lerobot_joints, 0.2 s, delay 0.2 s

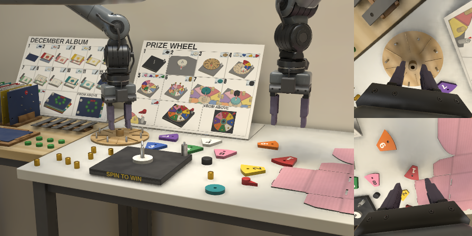R joints 93 51 -126 102 -57 -4 -43, 440 -323 111, 0 0 -100, 3 -100 0, 61. L joints 79 27 -119 83 -56 -5 12, 481 185 40, 0 0 -100, 70 -71 0, 40. Torso joints 598. Base. Camera -765 -542 421, 89 39 -24, 40 -92 -1
{"right_j1.pos": 93.0, "right_j2.pos": 50.9, "right_j3.pos": -125.7, "right_j4.pos": 101.6, "right_j5.pos": -56.9, "right_j6.pos": -4.4, "right_j7.pos": -43.0, "right_grip.pos": 65, "left_j1.pos": 79.4, "left_j2.pos": 27.0, "left_j3.pos": -118.6, "left_j4.pos": 83.1, "left_j5.pos": -55.9, "left_j6.pos": -5.5, "left_j7.pos": 11.6, "left_grip.pos": 42, "t1.pos": 597.6, "forward.pos": 0.0, "left.pos": 0.0, "turn_left.pos": 0.0}

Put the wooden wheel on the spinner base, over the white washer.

{"right_j1.pos": 93.0, "right_j2.pos": 50.9, "right_j3.pos": -125.7, "right_j4.pos": 101.6, "right_j5.pos": -56.9, "right_j6.pos": -4.4, "right_j7.pos": -43.0, "right_grip.pos": 65, "left_j1.pos": 77.2, "left_j2.pos": 25.9, "left_j3.pos": -119.1, "left_j4.pos": 80.3, "left_j5.pos": -54.2, "left_j6.pos": -5.8, "left_j7.pos": 10.3, "left_grip.pos": 42, "t1.pos": 597.6, "forward.pos": -0.1, "left.pos": 0.0, "turn_left.pos": 0.0}
